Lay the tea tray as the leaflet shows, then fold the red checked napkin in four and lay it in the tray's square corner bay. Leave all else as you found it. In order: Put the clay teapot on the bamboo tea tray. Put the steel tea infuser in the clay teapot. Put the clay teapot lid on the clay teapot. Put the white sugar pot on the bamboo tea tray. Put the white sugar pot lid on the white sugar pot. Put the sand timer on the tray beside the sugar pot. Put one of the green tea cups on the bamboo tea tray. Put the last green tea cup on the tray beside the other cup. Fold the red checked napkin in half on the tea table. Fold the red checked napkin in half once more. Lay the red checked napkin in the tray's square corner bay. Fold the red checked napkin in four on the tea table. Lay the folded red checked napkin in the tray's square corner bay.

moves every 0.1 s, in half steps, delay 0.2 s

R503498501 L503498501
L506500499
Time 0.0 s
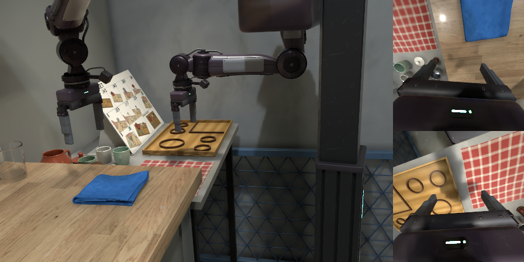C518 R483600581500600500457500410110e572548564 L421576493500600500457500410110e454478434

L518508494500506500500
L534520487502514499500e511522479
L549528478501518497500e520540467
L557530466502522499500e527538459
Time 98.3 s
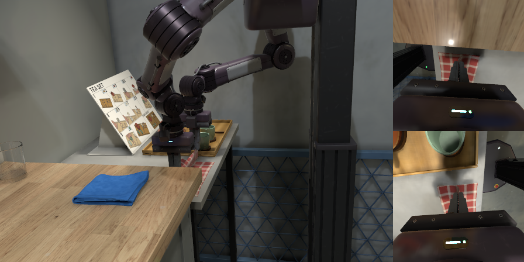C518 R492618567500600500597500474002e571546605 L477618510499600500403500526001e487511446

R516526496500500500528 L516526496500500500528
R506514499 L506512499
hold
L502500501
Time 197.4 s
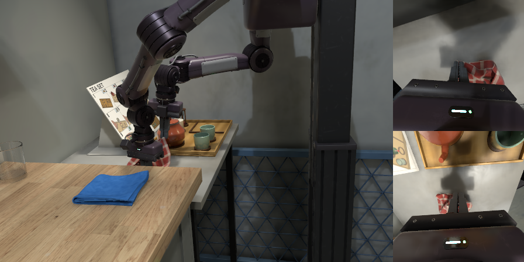C518 R464607574487599504596514477002e551547604 L452630534500600500416500555001e478514481

R489462513502500508500 L498442490502486508500
R485452516502500510500 L495424487504484507500
R482444519502500510500 L488416484505484511500
R480438519503502512500 L479414482506482515500
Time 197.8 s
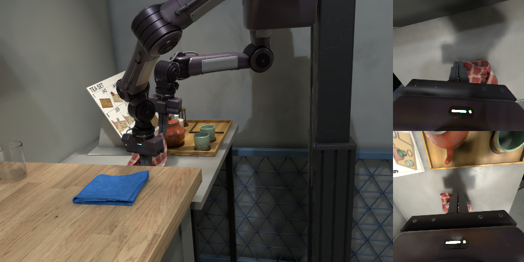C518 R462602576483598504596517477002e552547604 L451623533496600501413496549001e476510475

R478436518503502512500 L475410481506482517500
R478438518503500512500 L475408481508482517500
R477438516503500514500 L472410486508484517500
R477440514503500514500 L470412489506486517500e498462467
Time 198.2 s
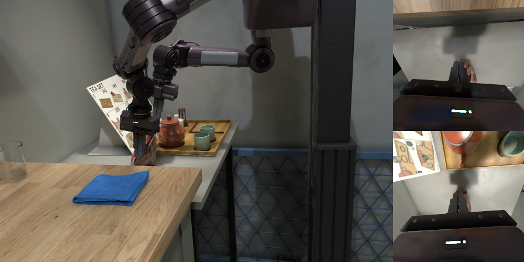C518 R457589580475597506594526476002e553547602 L447604529485599504408485537001e475502461

R477442514503500514500 L472414494504490517500e496462474
R478442511503500514500 L471418499504494517500e497466480
R480442509503500512500 L469420501504496517500e498468482
R480446509503500512500 L470422503506498517500
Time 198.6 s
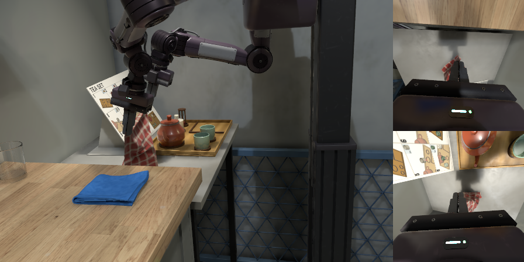C518 R451576583465593508591536477002e551547601 L440584526472596507408471526001e475494452

R482452509503500512500 L472426505506498517500
R485458508504500509500 L474432504504498516500
R491468504501500506500 L483450504502498510500
R495480503501500504500 L488468501501498506500
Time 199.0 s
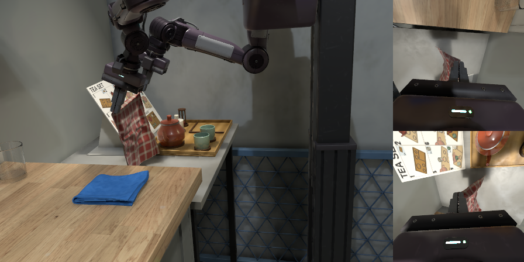C518 R447565584458590510587543478002e547547600 L434569527461591510412460523001e475488448

R499490502 L496486501
R500496502 L500494500500500502500
hold
hold
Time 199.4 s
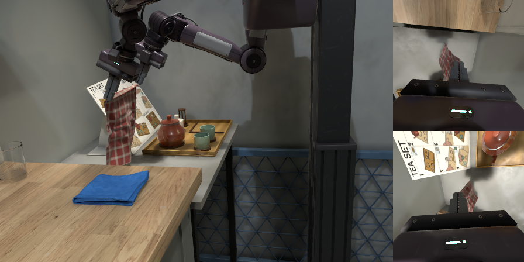C518 R445559585454588511586547479002e546547599 L430560528455589512414453521001e475485447

hold
hold
hold
hold
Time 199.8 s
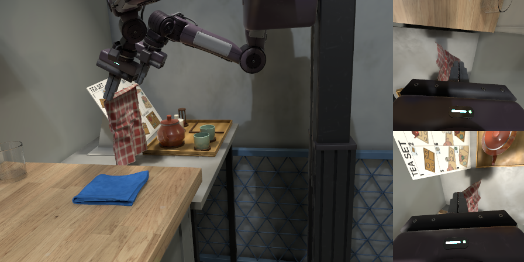C518 R444559585454588511586547479002e545547599 L430559528455588512414453521001e475485447

hold
hold
hold
hold
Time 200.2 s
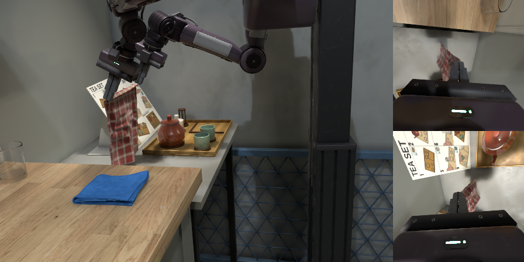C518 R444559585454588511586547479002e545547599 L430559528455588512414453521001e475485447

hold
hold
hold
hold
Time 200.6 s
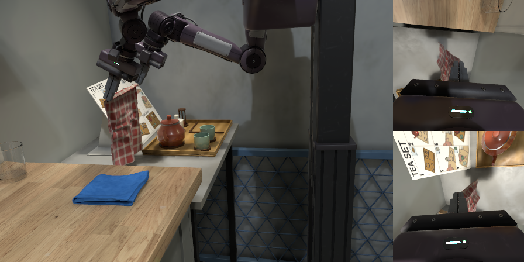C518 R444559585454588511586547479002e545547599 L430559527455588512414453521001e475485447

hold
hold
hold
hold
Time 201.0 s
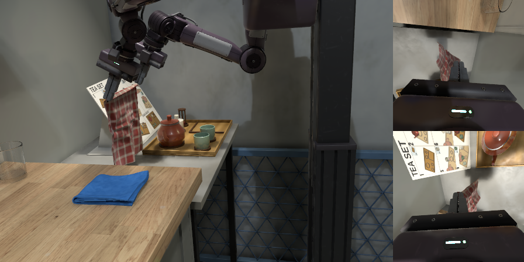C518 R444559585454588511586547479002e545547599 L430559528455588512414453521001e475485447

hold
hold
hold
hold
